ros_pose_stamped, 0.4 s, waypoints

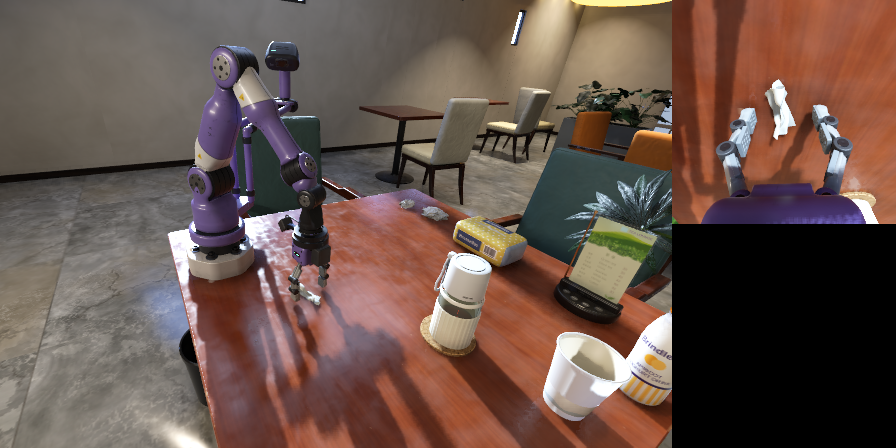R 237 -49 17, 0 0 -100, 54 84 0, 60. Camera 400 -554 447, -20 87 -46, 97 25 6
pose: {position: {x: 0.2368, y: -0.0493, z: 0.0171}, orientation: {x: -0.281, y: -0.960, z: 0.000, w: 0.001}}
gripper: {position: 0.0596}

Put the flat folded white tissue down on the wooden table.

pose: {position: {x: 0.2368, y: -0.0493, z: 0.0272}, orientation: {x: -0.281, y: -0.960, z: 0.000, w: 0.001}}
